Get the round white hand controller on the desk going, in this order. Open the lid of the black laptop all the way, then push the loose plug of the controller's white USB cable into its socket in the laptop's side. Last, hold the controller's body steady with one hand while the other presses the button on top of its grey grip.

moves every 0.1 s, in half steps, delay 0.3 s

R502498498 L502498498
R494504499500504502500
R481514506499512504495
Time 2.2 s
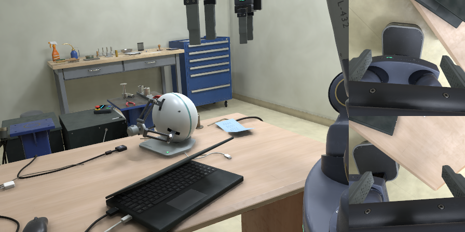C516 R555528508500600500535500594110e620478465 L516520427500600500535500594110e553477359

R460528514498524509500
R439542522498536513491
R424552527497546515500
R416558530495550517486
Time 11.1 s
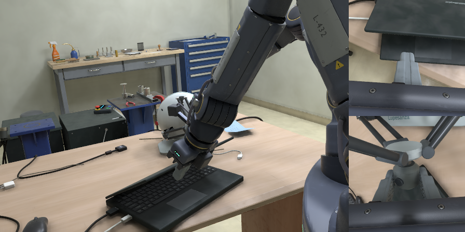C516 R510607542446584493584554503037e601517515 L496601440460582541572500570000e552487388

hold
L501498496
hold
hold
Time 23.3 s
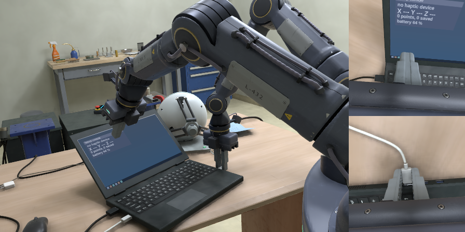C516 R532632512500600500570500429015e571507498 L454584481460582541571500570000e515513391

hold
R500498498
hold
hold
hold
R502498498
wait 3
R502498498500500500521
hold
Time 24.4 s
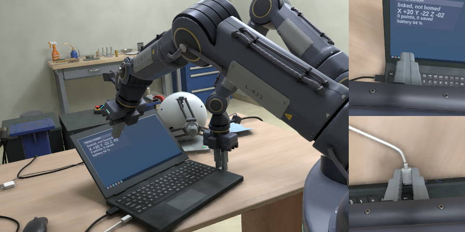C516 R532633512500600500570500429015e571507498 L454584481460582541571500570000e515513391

hold
hold
hold
hold
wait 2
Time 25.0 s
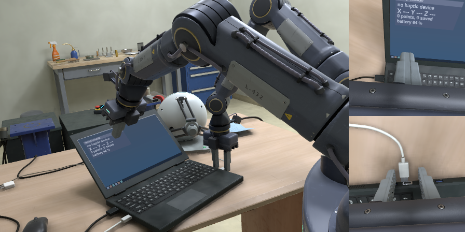C516 R532633512500600500570500429036e571507498 L454584481460582541571500570000e515513391

R502502502500502500500
R505504503500504500500
R507506505
R509506506500504500500
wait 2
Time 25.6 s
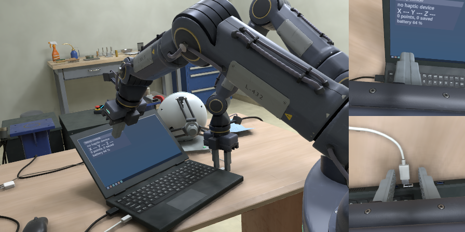C516 R533633513500600500569500427036e571507499 L454584481460582541571500570000e515513391

hold
R502498498502500502464
hold
R502498498500500500500
hold
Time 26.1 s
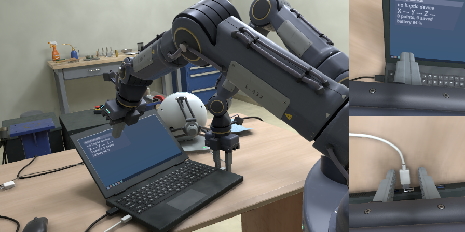C516 R534634514500600500568500426036e571508499 L454584481460582541571500570000e515513391

hold
hold
hold
hold
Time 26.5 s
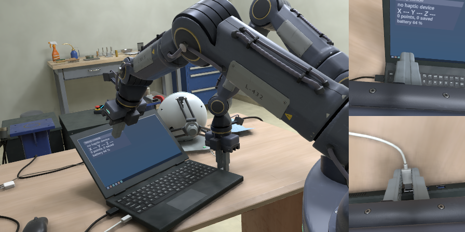C516 R534634514500600500568500426015e571508499 L454584481460582541571500570000e515513391

hold
R509494502
R517492505
R520492500500498500500
R519494490
R519494484500498500500
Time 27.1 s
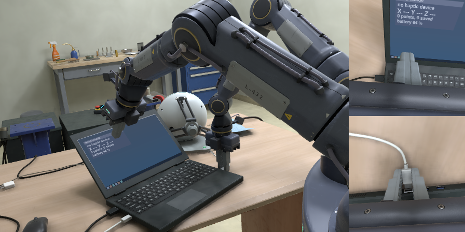C516 R536634514500600500568500426015e573507500 L454584481460582541571500570000e515513391

R519494480500498500500
R519494480
R518496478500498498500
R515498481498500498500
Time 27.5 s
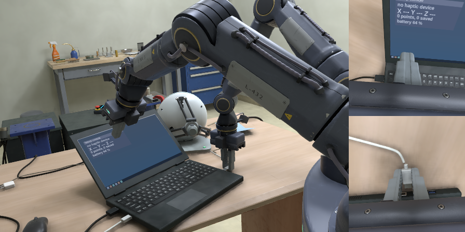C516 R539633513499600501569501428015e575505498 L454584481460582541571500570000e515513391

hold
hold
hold
hold
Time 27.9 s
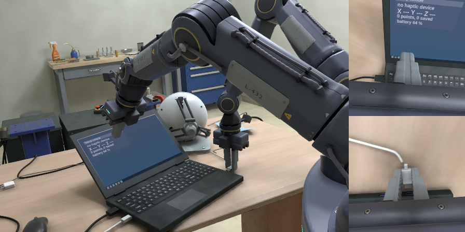C516 R541632512499600502571502429015e575504497 L454584481460582541571500570000e515513391

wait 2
R509500484
R515500481
R516500479
R514500479
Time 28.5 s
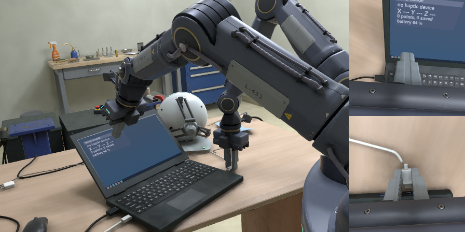C516 R541632512499600501571502429015e575503497 L454584481460582541571500570000e515513391

R513500481
R510500486
R501500494
R491500504
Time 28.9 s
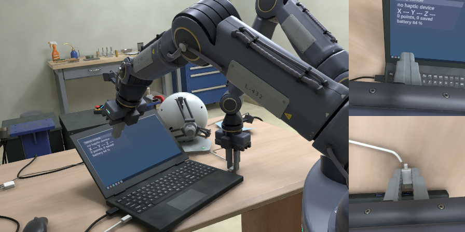C516 R542632510499600502571502429015e575503497 L454584481460582541571500570000e515513391

R484500511
R479498518
R479498520
R481498518
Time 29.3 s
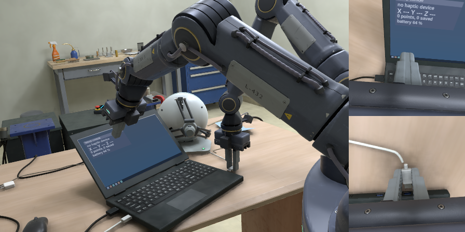C516 R541632511499600501571501429015e575504497 L454584481460582541571500570000e515513391

R488500510
R496498503
hold
hold
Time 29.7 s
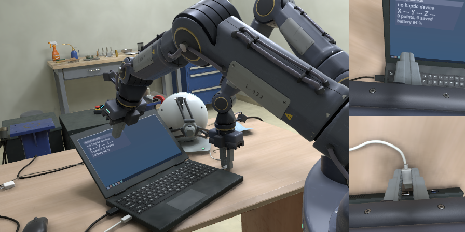C516 R537632515500600500570500428015e574506499 L454584481460582541571500570000e515513391

R495498495
R490498492
R488498488
R490498488
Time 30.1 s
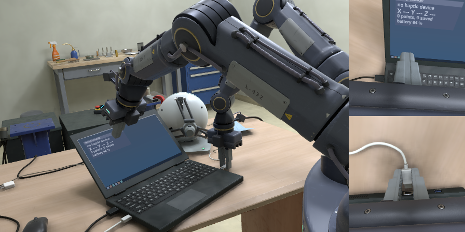C516 R536632515500600500570500428015e574507499 L454584481460582541571500570000e515513391

R491498487
R492498489
R492498489
R495498493
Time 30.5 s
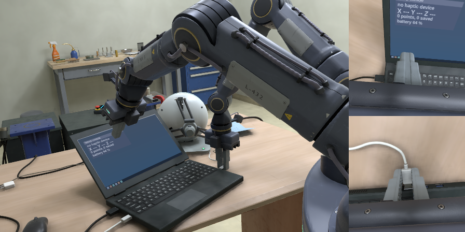C516 R534632514500600500570500428015e572507499 L454584481460582541571500570000e515513391

R499498494
R497498494
hold
hold
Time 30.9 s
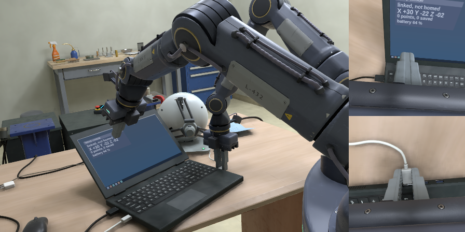C516 R533632512500600500570500428015e571507498 L454584481460582541571500570000e515513391

R502498498500500500500
hold
hold
hold
R500498498500500500521
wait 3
R502498498
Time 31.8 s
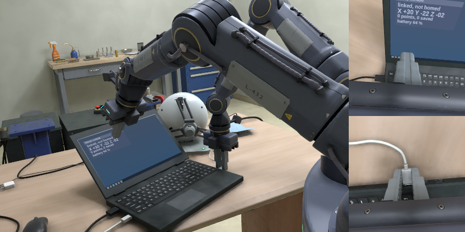C516 R533633512500600500569500428015e571507498 L454584481460582541571500570000e515513391

hold
hold
hold
R502480500
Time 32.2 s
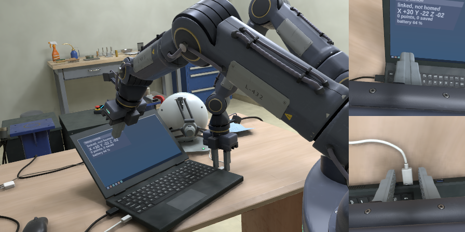C516 R532633512500600500570500428036e571507498 L454584481460582541571500570000e515513391

R505464503500500502503
R514458520494506511500
R526466542486512521495
R537480568479520530500e597512549
R539494586475526537490e601532558
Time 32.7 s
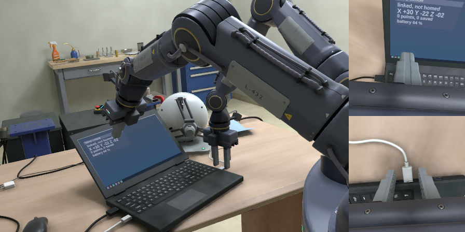C516 R533628513499600500569500428036e576503498 L454584481460582541571500570000e515513391

R529500598475526539500
R518498605478522537488
R504498607480520532500
R496498609481518528500
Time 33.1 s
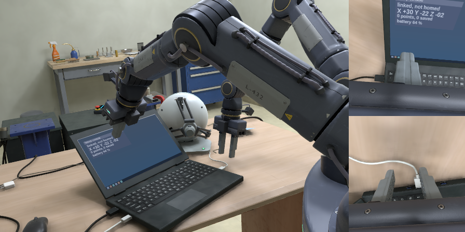C516 R539625525479597488559502419038e591506506 L454584481460582541571500570000e515513391

R493500605482518526500
R492504595486516525500
R486518556491510516500
R481530518497504507503
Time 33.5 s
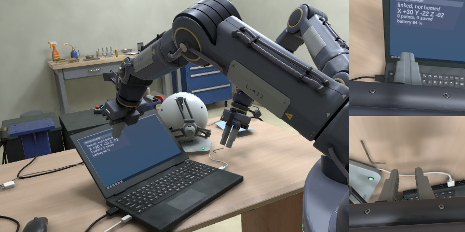C516 R540625551453585477544501410026e605525519 L454584481460582541571500570000e515513391

R483532497500502502500
R493524497
R502512498
R502504498500500500496
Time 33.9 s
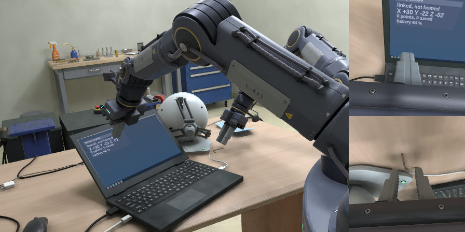C516 R538628562444579475539499408026e605535522 L454584481460582541571500570000e515513391

hold
hold
R502496498
hold
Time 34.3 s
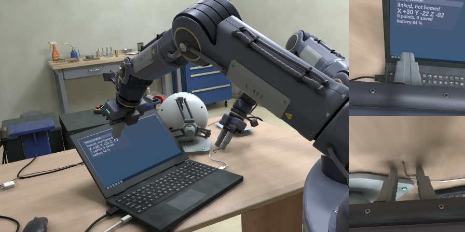C516 R537632562443579476538499408029e604538523 L454584481460582541571500570000e515513391

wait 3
R500502498
hold
R500502500
R502502500
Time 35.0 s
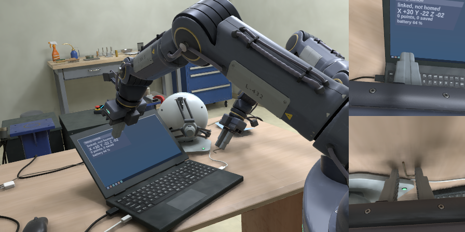C516 R537632561443579476538499408025e604538523 L454584481460582541571500570000e515513391

R502502498
R502498498
hold
hold
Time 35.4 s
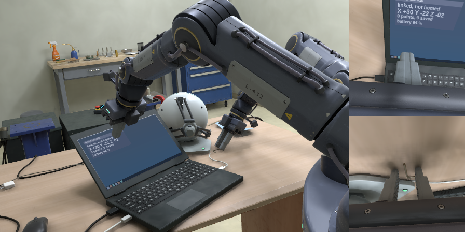C516 R537633562443579476538500408025e604539523 L454584481460582541571500570000e515513391

hold
hold
hold
R502498498500500500475
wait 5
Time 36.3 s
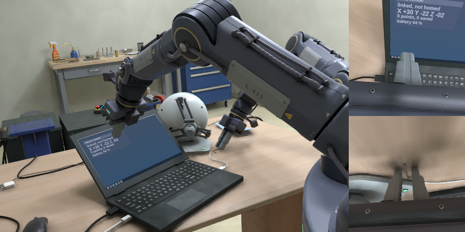C516 R537633562443579476538499408008e604539523 L454584481460582541571500570000e515513391

hold
R501492496
R501486496
R503478495
R505476493
R505482495
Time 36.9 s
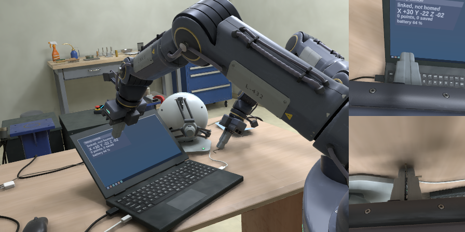C516 R537632562443579476538499408002e604538523 L454584481460582541571500570000e515513391

hold
hold
hold
R495496485502510500500
